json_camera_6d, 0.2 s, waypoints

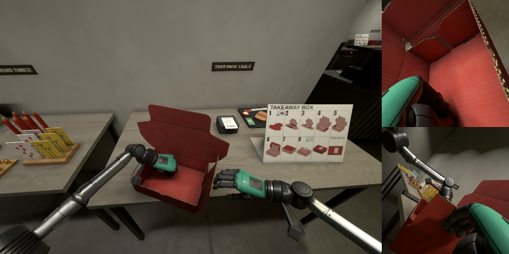R 114 229 480, -61 46 64, -72 -66 -22, 54, tips 15 12 124, 21 81 125, 4 81 125, -12 82 122, -27 84 110. L -98 226 628, 0 68 73, -100 3 -3, 0, tips 14 -41 124, 21 -49 125, 5 -49 124, -13 -51 122, -27 -53 109. Base. Head -5 35. Camera 1369, 1 -78 -63
{"right": {"position": [0.114, 0.229, 0.480], "rotation": [-0.318, 0.595, -0.739, -0.722, -0.657, -0.218], "gripper": 0.054, "thumb": [0.015, 0.012, 0.124], "index": [0.021, 0.081, 0.125], "middle": [0.004, 0.081, 0.125], "ring": [-0.012, 0.082, 0.122], "little": [-0.027, 0.084, 0.110]}, "left": {"position": [-0.098, 0.226, 0.628], "rotation": [0.047, 0.734, -0.678, -0.999, 0.034, -0.032], "gripper": 0.000, "thumb": [0.014, -0.041, 0.124], "index": [0.021, -0.049, 0.125], "middle": [0.005, -0.049, 0.124], "ring": [-0.013, -0.051, 0.122], "little": [-0.027, -0.053, 0.109]}, "base": [0.000, 0.000, 0.000], "head": [-0.086, 0.612]}

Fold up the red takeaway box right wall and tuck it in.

{"right": {"position": [0.098, 0.215, 0.484], "rotation": [-0.319, 0.594, -0.739, -0.722, -0.657, -0.217], "gripper": 0.055, "thumb": [0.015, 0.012, 0.124], "index": [0.021, 0.081, 0.125], "middle": [0.004, 0.083, 0.125], "ring": [-0.012, 0.082, 0.122], "little": [-0.027, 0.084, 0.110]}, "left": {"position": [-0.102, 0.235, 0.635], "rotation": [0.046, 0.731, -0.681, -0.999, 0.026, -0.040], "gripper": 0.000, "thumb": [0.016, -0.055, 0.119], "index": [0.020, -0.043, 0.122], "middle": [0.004, -0.047, 0.123], "ring": [-0.013, -0.051, 0.121], "little": [-0.027, -0.053, 0.109]}, "base": [0.000, 0.000, 0.000], "head": [-0.086, 0.612]}
